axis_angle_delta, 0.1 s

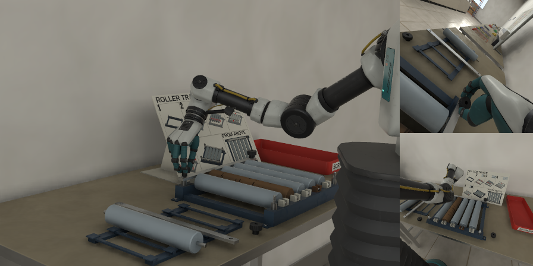R 538 -379 93, 0 0 -100, 43 90 0, 22, tips 15 28 124, 25 63 125, 7 67 125, -10 43 56, -22 41 51. Base. Camera 327 1306 532, 10 -98 -19, -99 -11 5

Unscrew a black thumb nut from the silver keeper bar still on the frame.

position: 0.2 0.1 0.1; rotation: 0.00 -0.29 0.96 0.8; gripper: 0.7; thumb: 0.5 3.9 -1.8; index: -0.4 -1.9 -0.7; middle: -0.1 -1.8 -0.8; ring: 0.0 0.0 0.0; little: 0.0 0.0 0.0
base: 0.0 0.0 0.0
